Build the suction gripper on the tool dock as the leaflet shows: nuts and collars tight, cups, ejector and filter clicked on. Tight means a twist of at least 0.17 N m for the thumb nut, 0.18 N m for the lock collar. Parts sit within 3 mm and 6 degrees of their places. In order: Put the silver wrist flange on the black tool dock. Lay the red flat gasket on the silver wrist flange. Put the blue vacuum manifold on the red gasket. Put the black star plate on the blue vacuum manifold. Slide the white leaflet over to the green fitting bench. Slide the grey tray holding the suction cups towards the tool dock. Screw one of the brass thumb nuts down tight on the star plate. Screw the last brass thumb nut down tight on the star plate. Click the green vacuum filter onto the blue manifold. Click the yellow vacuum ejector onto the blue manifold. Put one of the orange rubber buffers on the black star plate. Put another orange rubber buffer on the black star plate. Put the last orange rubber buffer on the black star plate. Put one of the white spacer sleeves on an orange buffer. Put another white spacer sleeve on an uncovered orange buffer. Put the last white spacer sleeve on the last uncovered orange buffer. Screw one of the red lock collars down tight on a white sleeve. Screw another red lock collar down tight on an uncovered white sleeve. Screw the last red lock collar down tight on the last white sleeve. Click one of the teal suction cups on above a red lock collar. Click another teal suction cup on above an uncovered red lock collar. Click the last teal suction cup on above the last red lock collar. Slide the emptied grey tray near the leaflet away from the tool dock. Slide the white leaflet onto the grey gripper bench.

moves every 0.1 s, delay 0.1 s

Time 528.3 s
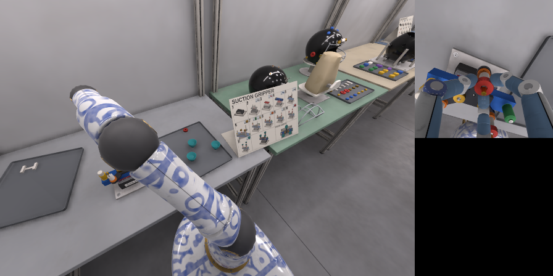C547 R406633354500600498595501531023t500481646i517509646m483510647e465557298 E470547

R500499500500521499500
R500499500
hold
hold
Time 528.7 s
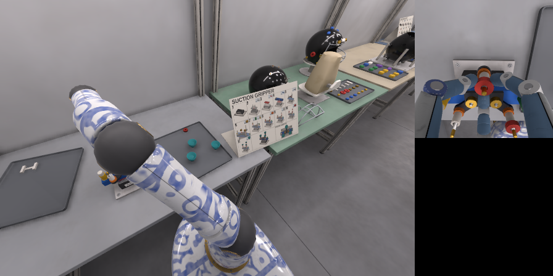C547 R406633354500600498600500503023t500481646i517509646m483510647e463558296 E470547

hold
Rt500503499i493498497m507497497
Rt500501500i498499499m503499499
Rt500499500i501500500m499500500
Rt500499500i501501500m499501500
Rt500498500i501501500m498501500
Rt500498500i502502500m498501500
Rt500496500i503502500m497502500
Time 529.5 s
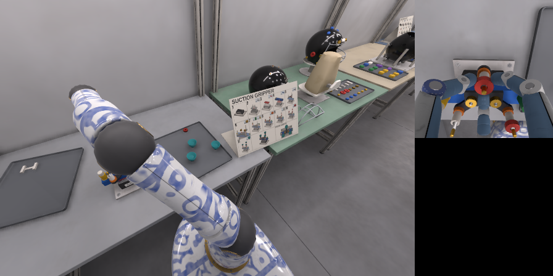C547 R406632354500600498600500503028t500479646i519510647m480511647e463558296 E470547

Ri503502500m497502500
Rt500497500i502502500
hold
R500500500500499500500t500499500i501501500
R500500500500492500500
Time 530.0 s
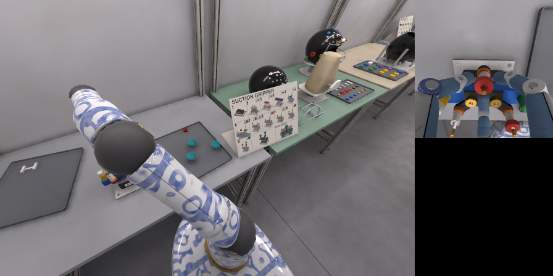C547 R406632354500600498600500503035t500475646i522512647m478513647e463558296 E470547

R500500501500483500500
R500500500500468501500
R500500500500454501500
R501500500500448500500
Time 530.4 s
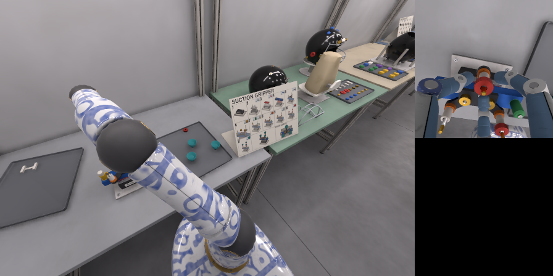C547 R406632354500600498595500530036t500474646i523513647m477513647e464558298 E470547

R501500500500447500500
R500500500500447500500
R500499500500446500500
R500499500500447500500
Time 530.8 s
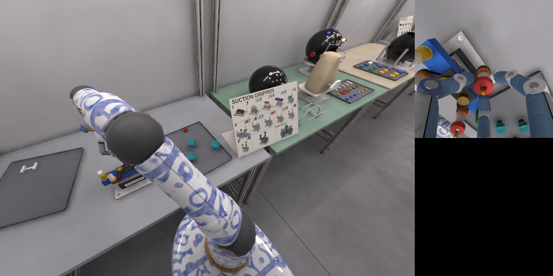C547 R407633353501600499545500589036t500474646i523513647m477513647e467556301 E470547

R500500500500448500500
R500500500500448500500
R500500500500447500500
R500500500499446500500
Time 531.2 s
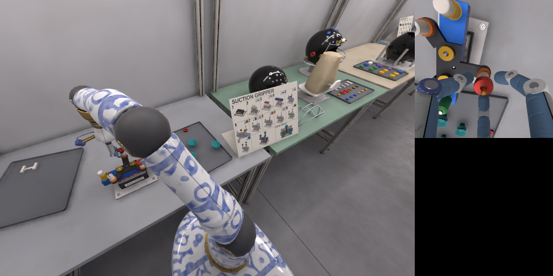C547 R408633354502600501467500594036t500474646i523513647m477513647e470556304 E470547

R500500500499447500500
R500499500500447500500
R501499500500447500500e503499504
R500500500500446500500
